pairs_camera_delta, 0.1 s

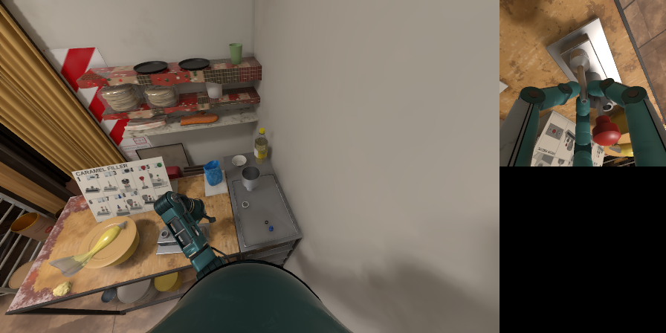R -246 250 738, -17 67 72, -78 35 -51, 11, tips 0 -13 152, 13 8 151, -12 7 153. Base. Head 0 48. Camera 1733, 0 -67 -74

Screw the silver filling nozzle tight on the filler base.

position x=+0 y=+0 z=+0 rotation rx=+0.0 ry=-0.1 rz=-0.1 grip=+2 thumb thumb_x=+0 thumb_y=-2 thumb_z=+0 index index_x=+0 index_y=+0 index_z=-1 middle middle_x=-1 middle_y=+0 middle_z=+0 | base forward=+0 left=+0 turn_left=+0.0
